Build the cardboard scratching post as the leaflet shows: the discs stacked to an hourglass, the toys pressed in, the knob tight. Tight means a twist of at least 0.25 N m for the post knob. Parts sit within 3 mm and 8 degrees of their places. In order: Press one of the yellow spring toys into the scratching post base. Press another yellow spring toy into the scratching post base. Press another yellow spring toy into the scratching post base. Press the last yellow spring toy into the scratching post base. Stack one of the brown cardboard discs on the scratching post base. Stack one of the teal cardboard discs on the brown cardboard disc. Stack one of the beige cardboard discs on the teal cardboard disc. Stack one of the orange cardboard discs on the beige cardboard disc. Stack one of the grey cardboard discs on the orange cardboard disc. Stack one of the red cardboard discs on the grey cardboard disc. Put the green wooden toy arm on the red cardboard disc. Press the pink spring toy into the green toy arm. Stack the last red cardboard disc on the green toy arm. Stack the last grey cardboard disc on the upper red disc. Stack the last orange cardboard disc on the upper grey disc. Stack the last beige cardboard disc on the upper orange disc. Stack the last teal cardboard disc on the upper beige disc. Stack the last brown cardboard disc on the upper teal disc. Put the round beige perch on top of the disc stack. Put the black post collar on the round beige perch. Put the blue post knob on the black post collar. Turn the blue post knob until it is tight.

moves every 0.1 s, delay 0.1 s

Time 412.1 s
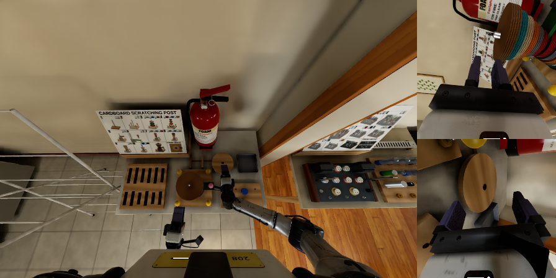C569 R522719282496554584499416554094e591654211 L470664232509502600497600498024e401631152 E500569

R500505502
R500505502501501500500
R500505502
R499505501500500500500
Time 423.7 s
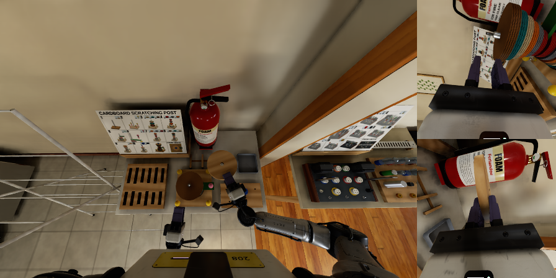C569 R516663268458510590499401511014e616640209 L470664232509502600497600498024e401632152 E500569

R475480479504492501500
R473483480504492501500
R471486480503492502500
R468490480503492502500
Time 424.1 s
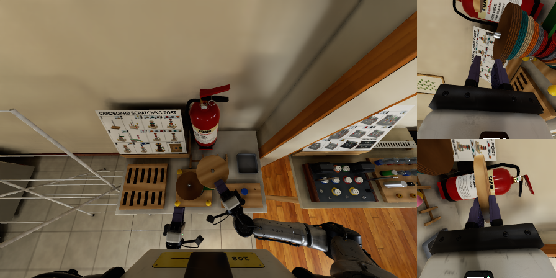C569 R505654259448505585500400506014e612643208 L470664232508502600497600498024e401631152 E500569

R467494481503492501500
R467500483503494501500e477513502
R468506484502495501500
R471514486
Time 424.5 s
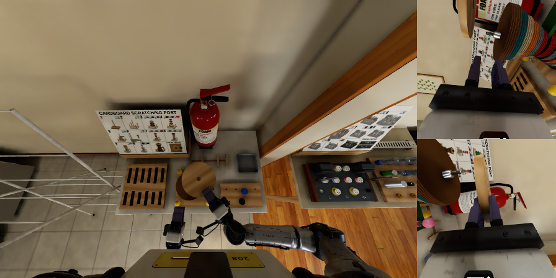C569 R491653251439500579502400502014e602649208 L470664232508502600497600498024e401631152 E500569

R476519488
R486514493
hold
hold
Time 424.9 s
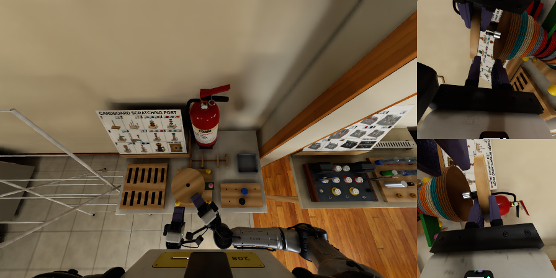C569 R483659247438500579502400502014e595652206 L470664232508502600497600498024e401631152 E500569

hold
hold
R500500500
R500502500
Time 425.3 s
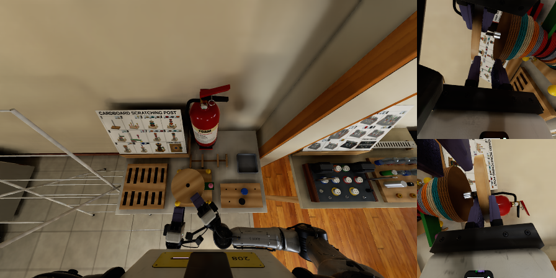C569 R483659247438500578502400502014e596652206 L470664232509502600497600498024e401632152 E500569

R500504501
R500505502
R500504502
R501504501
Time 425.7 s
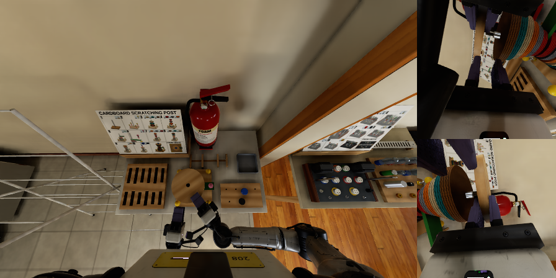C569 R483661247438500578502400502014e595652207 L470664232509502600497600498024e401632152 E500569

R500505500
R500506500
R500505500
R500505500
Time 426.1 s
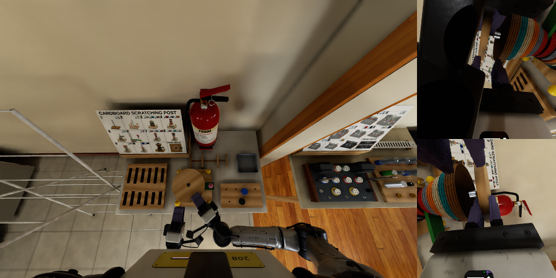C569 R483663247438500578502400502014e595652207 L470664232509502600497600498024e401631152 E500569

R500505500
R500505500
R500505500
R500505500
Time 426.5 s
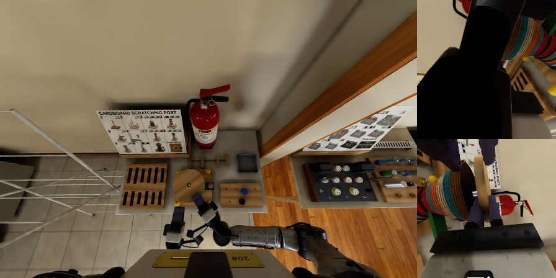C569 R483665247438500578502400502014e595652207 L470664232509502600497600498024e401631152 E500569

R500505500
R500505500
R500504500
R500503500
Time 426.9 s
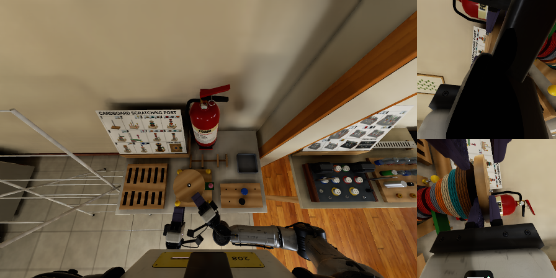C569 R483667247438500578502400501014e594653207 L470664232509502600497600498024e401632152 E500569

hold
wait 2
R500500500500500500515
R500500500500500500505
hold
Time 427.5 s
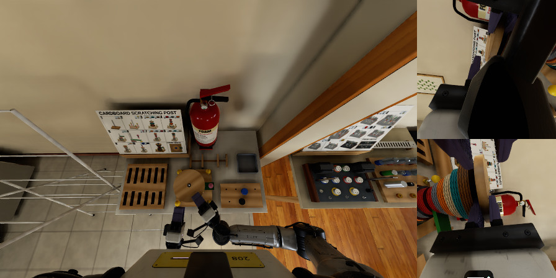C569 R483668247438500578502400502014e594653207 L470664232509502600497600498024e401632152 E500569

hold
hold
hold
R502501498
R505501494
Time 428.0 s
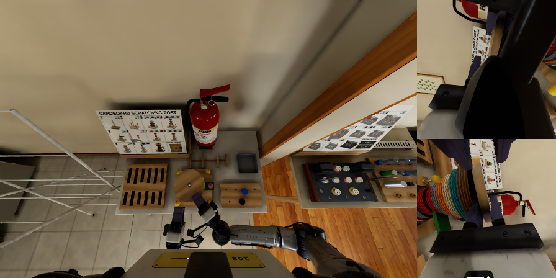C569 R483668247438500578502400502019e595653207 L470664232509502600497600498024e401632152 E500569

R507501491
R509501489
R509501489
R508501489
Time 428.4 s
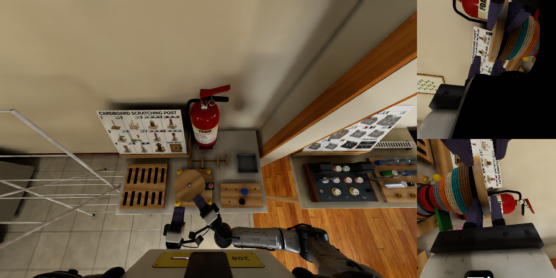C569 R486668244438500578502400502019e597651205 L470664232509502600497600498024e401632152 E500569

R508501489
R507500491
R505500494
hold
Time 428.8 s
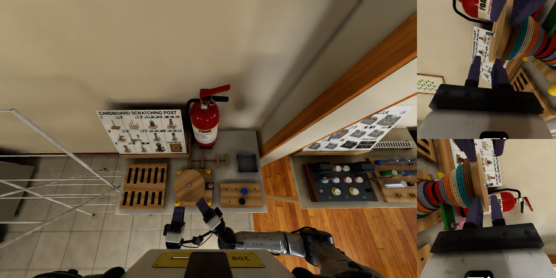C569 R489668240438500578502400502019e600650203 L470664232509502600497600498024e401631152 E500569

hold
hold
R513505496495499495531
R525511492489499490500
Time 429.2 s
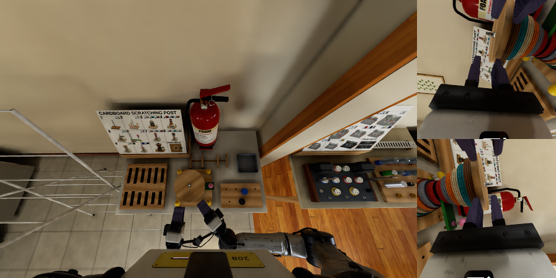C569 R489668240438501578501400502019e602649202 L470664232509502600497600498024e401632152 E500569

R532515491487499488500
R531516493487499488500e528483497
R530517496487499488500
R531518498486499488500
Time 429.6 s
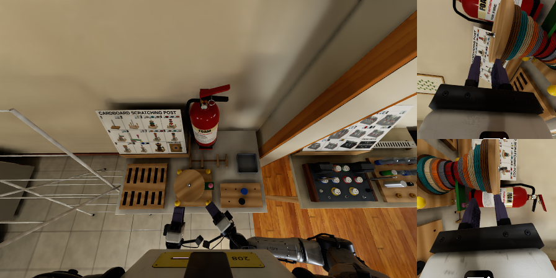C569 R502675236439527575483404521039e614642200 L470664232509502600497600498024e400632152 E500569

R530519498486499488500
R529520499487499487500
R528521500487499487500
R528521501486499488500e516486516
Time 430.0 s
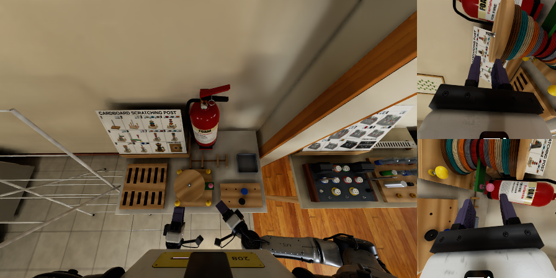C569 R516684235445552566466415539050e623635203 L470664232509502600497600498024e400631152 E500569

R528522501486499488500
R527522502487498488500
R525522501487498488500
R524521502486499487500
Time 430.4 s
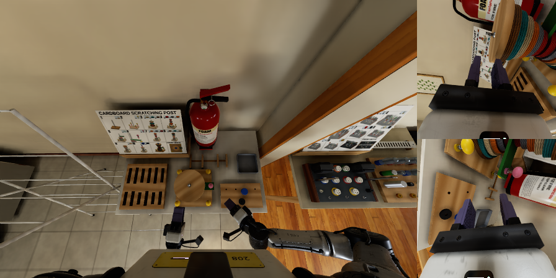C569 R528694235455573552451431554050e628630210 L470664232509502600497600498024e401631152 E500569

R523522502486499487500
R522522502486499488500
R521522502487499488500
R519521502487499487500
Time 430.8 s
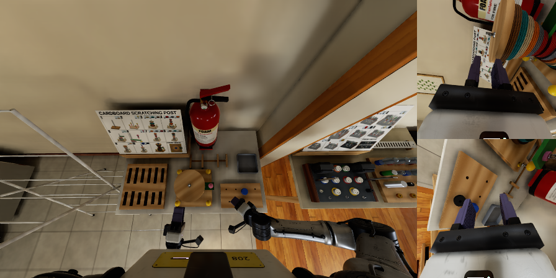C569 R538704236469589535439453565050e629628217 L470664232509502600497600498024e401631152 E500569

R517522501486499487500
R516521500486499488500
R515521501486499488500
R514521500487499488500
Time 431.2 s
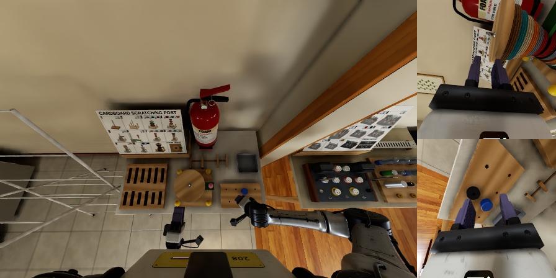C569 R546713236486598516432479570050e626629225 L470664232508502600497600498024e401631152 E500569

R511524500489499489500
R508524499491499491500
R505516500494500495500
hold
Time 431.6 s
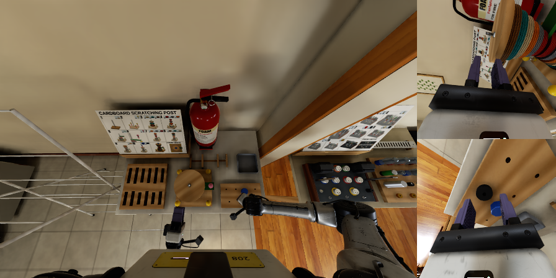C569 R550723236501600501429500571050e621632229 L470664232508502600497600498024e401631152 E500569

R501500500
hold
hold
hold
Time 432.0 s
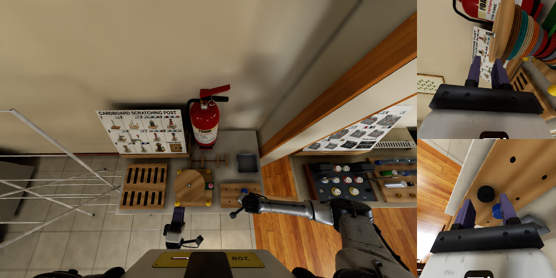C569 R551723236501600500430501571050e621632229 L470664232509502600497600498024e401632152 E500569

R500505499
R499510499
R498512498499499499500e493505504
R498512498
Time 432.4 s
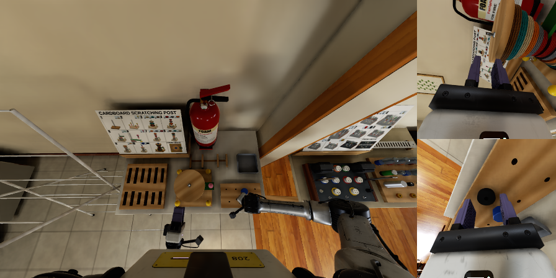C569 R550727235502600499429502571050e619634230 L470664232509502600497600498024e401632152 E500569

R499512500
R500512500
R499507500
hold
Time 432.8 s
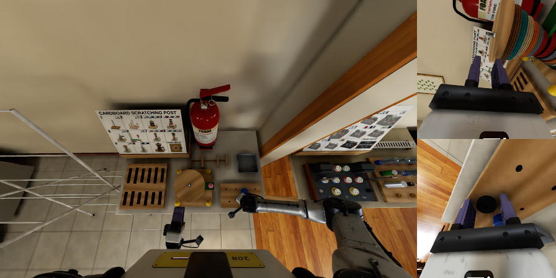C569 R550731235502600499429502571050e617635230 L470664232509502600497600498024e401631152 E500569

R500500500
hold
R501500500500500500495
hold
R500500500
R500500500500500500495
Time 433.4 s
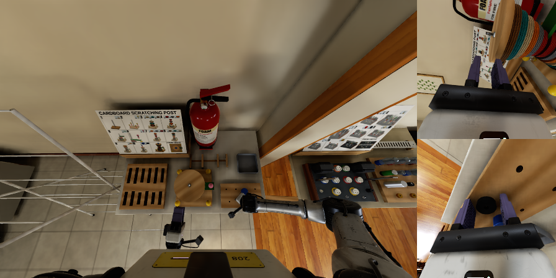C569 R550731235502600499429502571045e617635230 L470664232509502600497600498024e401631152 E500569

R500500500500500500495
R500500500500500500495
R500500500500500500495
hold
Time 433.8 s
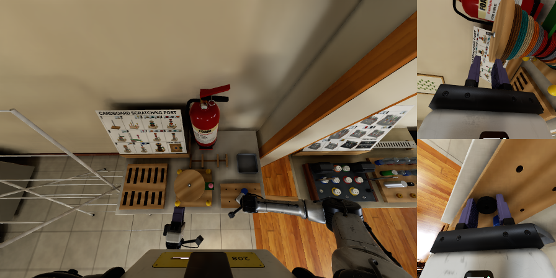C569 R550731235502600499429502571038e617635230 L470664232509502600497600498024e401631152 E500569

R500500500500500500495
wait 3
R500498500
R500495500e500494501 L500501500e501497502
R500492500e499491501 Le502494503
R500490500e499489500 Le503492503
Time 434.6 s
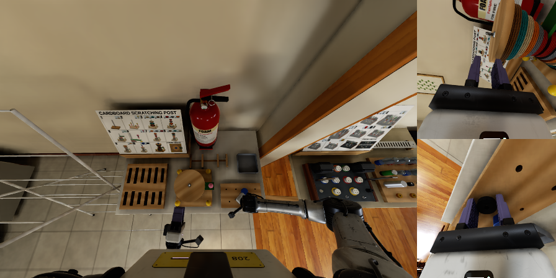C569 R550730235502600499429502571037e617633230 L470664232508502600497600498024e401630153 E500569

R500488500e500488500 Le503492504
R500486500e500485500 Le503491504
R500484501e500483500 Le504489505
R500482500e500482500 Le505488506
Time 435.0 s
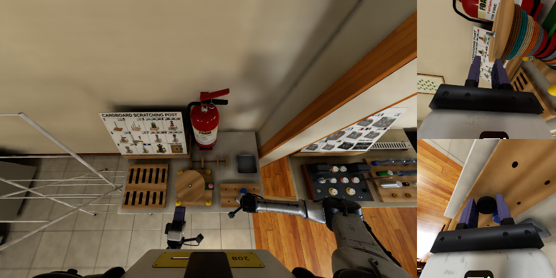C569 R548730236502600499429502571037e615633231 L468670233509502600497600498024e400632156 E500569

R500480500e500480500 Le505487506
R500480500e500479500 Le506487506
R500479500e500479500 Le506487507
R500478500e501479500 Le506487507
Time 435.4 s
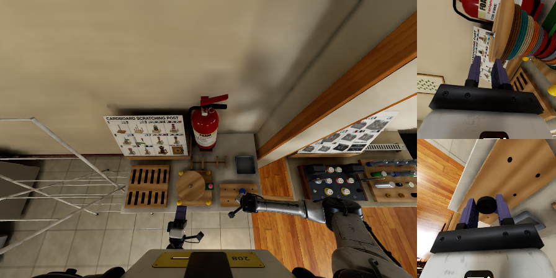C569 R548730234502600499430502571037e614633229 L468679232510502600497600498024e402635158 E500569

R500478500e501479500 Le507487507
R500478500e501479500 Le508487506
R500478500e501479500 Le508487507
R500479500e500479500 Le508487507
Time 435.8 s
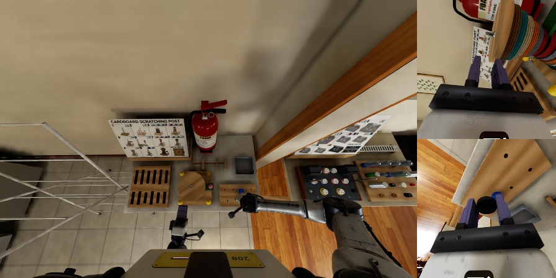C569 R550729237502600499429502571037e618633232 L470688234509502600497600498024e408639163 E500569

R500480500e499479500 Le508487507
R500482500e499480500 Le509487508
R500484500e499482500 L500500500e508488507
R499485500e499484500 Le507490506
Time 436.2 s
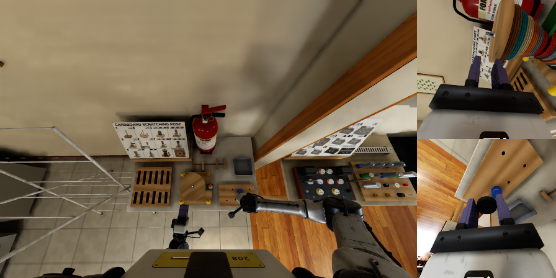C569 R549734238502600499429502571037e616637233 L469701235509502600497600498024e410646167 E500569

R500487500e500487500 Le506492505
R500489500e500489500 Le505493504
R500492500 L500499500
R500494500e500494500 Le502496502
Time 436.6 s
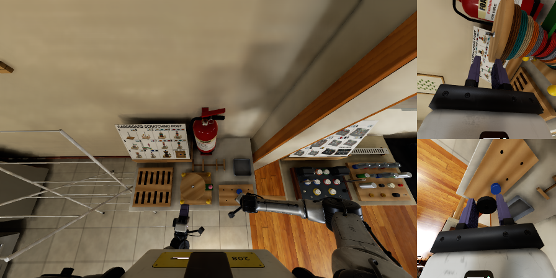C569 R549732236502600499429502571037e616636231 L469704233509502600497600498024e412647167 E500569

hold
hold
hold
hold
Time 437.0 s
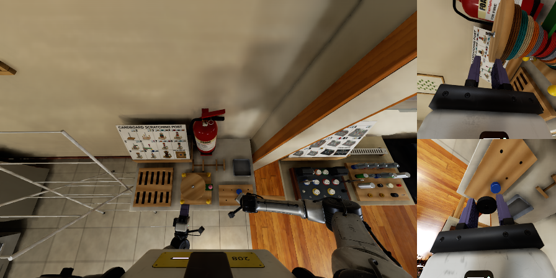C569 R550736233502600499430502571037e616641227 L470709231510502600497600498024e413651165 E500569

hold
R491484502500507500500
R482470504500514500500
R476465506500517500500
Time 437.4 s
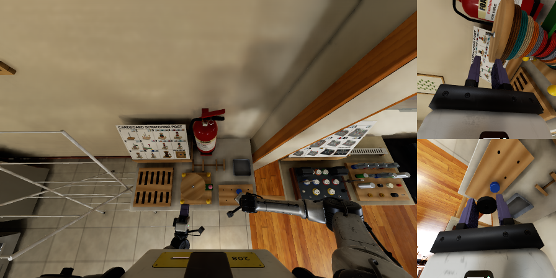C569 R546730234502600499437502578037e617640227 L470709231510502600497600498024e413651165 E500569

R474467507500518500500
R473470508500518500500
R472473508500518500500
R471476509500518500500
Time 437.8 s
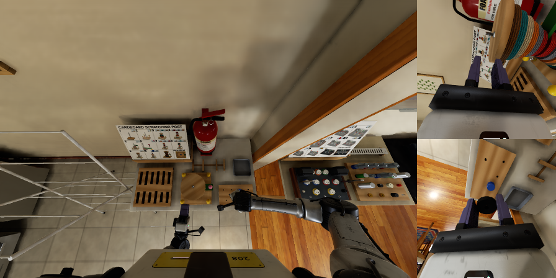C569 R535717237502600499460502592037e613643228 L470709231510502600497600498024e413651165 E500569

R469478510500518500500
R468480510500517500500
R468482509500517500500
R468485508500517500500
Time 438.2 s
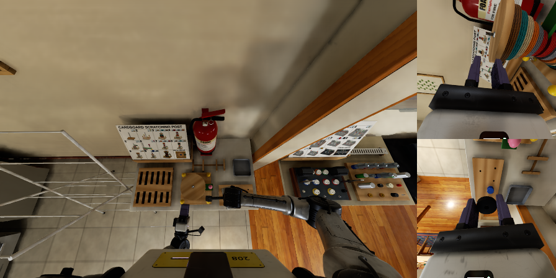C569 R521708242501600498485502599037e602649229 L470709231510502600497600498024e413651165 E500569

R467486508500518499500
R465487509500518500500
R465489510501517500500
R465492510501517500500
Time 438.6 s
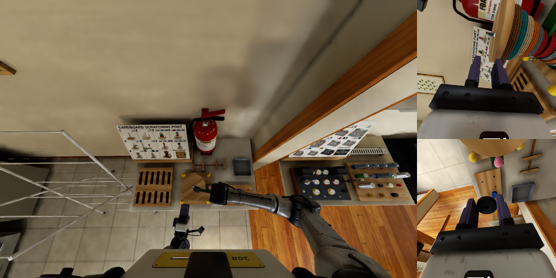C569 R506703246501600498512502599037e588656229 L470709231509502600497600498024e413651165 E500569

R464495509500517500500
R464497509500518500500
R465499510500518500500
R466502510500517500500
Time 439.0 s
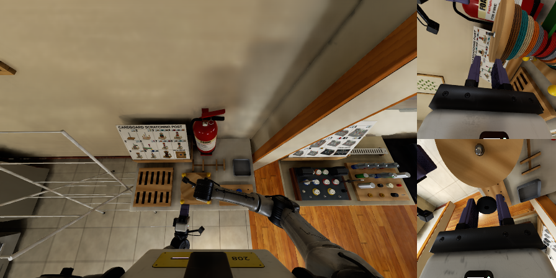C569 R491701251501600498538502593037e571660229 L470709231509502600497600498024e413651165 E500569

R467505509500517500500
R468510507501517500500
R471514506501516500500
R482510504501510500500
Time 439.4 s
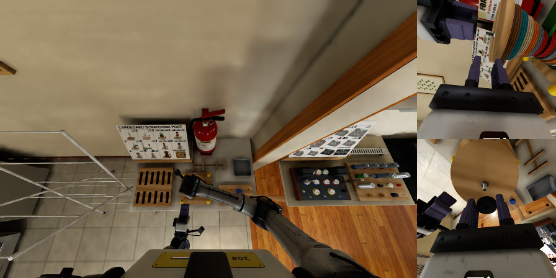C569 R476706255501600498561501579037e555661227 L470709231509502600497600498024e413651165 E500569

R494503501500504501500
R501500500
hold
hold
